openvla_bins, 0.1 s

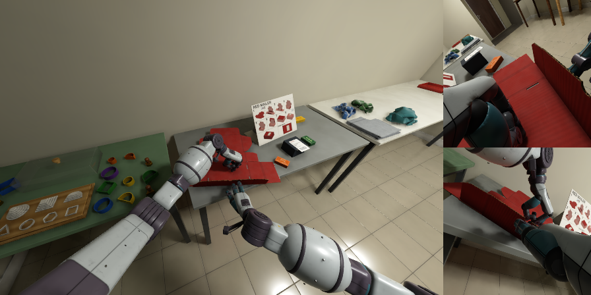R 84 304 727, -1 61 79, -5 -79 61, 32, tips 72 128 92, 38 174 124, 7 188 128. L 73 137 921, 0 74 67, -99 9 -10, 0, tips 30 -54 100, 28 -49 149, 8 -54 93. Base. Head 0 42. Camera 1516, 0 -74 -67

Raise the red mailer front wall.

128 129 127 128 128 128 70 128 128 128 128 128 128 128 129 127 128 128 128 128 128 128 0 128 128 128 128 128 128 128 128 128 128 128 128 128 128
